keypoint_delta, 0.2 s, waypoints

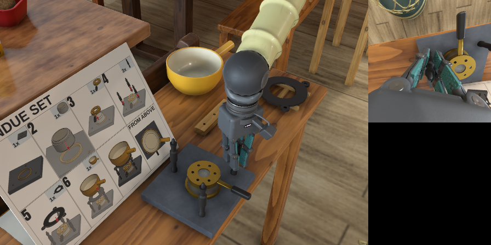R 117 690 660, 0 100 0, -88 -1 -47, 14. Camera 770, 0 66 75, 100 0 0

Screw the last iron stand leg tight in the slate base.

R500501499490500485510500516
